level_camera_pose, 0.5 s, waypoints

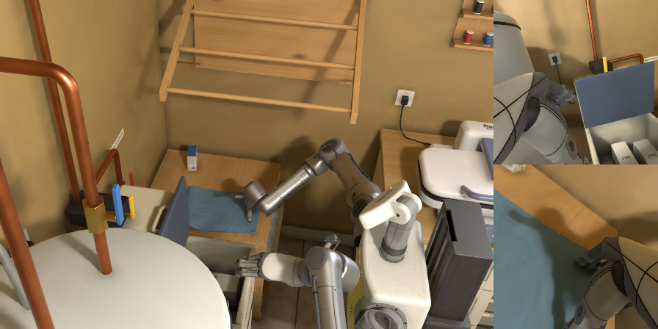R 72 1577 1653, -4 100 3, 13 -2 99, 104, tips 9 -10 133, 25 112 135, 7 112 135, -12 113 131. L 80 1040 871, -27 85 45, 95 32 -3, 104, tips 9 10 133, 25 -112 135, 6 -113 135, -11 -113 131. Camera 1595, 2 63 78, 100 -4 0
R518894663496600503513498599104t500500500i500500500m500500500r500500500 L520760468473585545595532497104t500500500i500500500m500500500r500500500

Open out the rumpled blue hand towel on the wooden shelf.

R532895660496600502515498599103i500499501m499499500r500500501
